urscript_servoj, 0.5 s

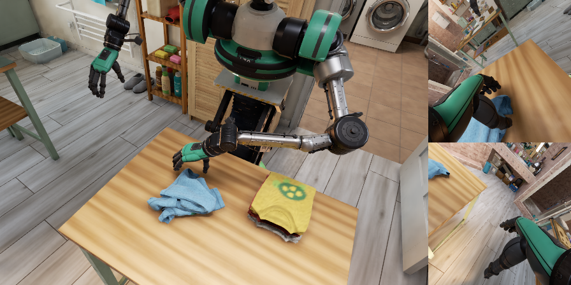R joints 17 146 -53 135 61 4 59, 326 -437 177, 0 0 -100, 100 0 0, 96, tips 15 -12 123, 21 106 124, 4 106 125, -13 107 122, -28 104 102. L joints 60 36 -77 106 70 -51 -17, 409 -35 44, 1 -4 -100, -17 98 -4, 74, tips 15 -3 125, 21 -91 126, 4 -91 125, -12 -92 122, -27 -93 108. Torso joints 246. Base. Camera 922 263 745, -65 -29 -70, -46 89 6
servoj([0.2939, 2.5446, -0.9298, 2.3621, 1.0656, 0.0775, 1.0251]) # right
rq_move(0) # right
set_thumb([0.015, -0.012, 0.123]) # right
set_index([0.021, 0.106, 0.124]) # right
set_middle([0.004, 0.106, 0.125]) # right
set_ring([-0.013, 0.107, 0.122]) # right
set_little([-0.028, 0.104, 0.102]) # right
servoj([1.0502, 0.6271, -1.3421, 1.8473, 1.2225, -0.8824, -0.2984]) # left
rq_move(59) # left
set_thumb([0.015, -0.003, 0.125]) # left
set_index([0.021, -0.091, 0.126]) # left
set_middle([0.004, -0.091, 0.125]) # left
set_ring([-0.012, -0.092, 0.122]) # left
set_little([-0.027, -0.093, 0.108]) # left
set_torso([0.246])
set_base([0.000, 0.000, 0.0000])

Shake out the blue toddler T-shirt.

servoj([1.0350, 0.5835, -1.3604, 1.7620, 1.2155, -0.8699, -0.3392]) # left
set_thumb([0.015, -0.003, 0.124]) # left
set_middle([0.004, -0.092, 0.125]) # left
set_ring([-0.012, -0.093, 0.122]) # left
set_little([-0.028, -0.094, 0.107]) # left
set_base([0.000, 0.000, -0.0006])
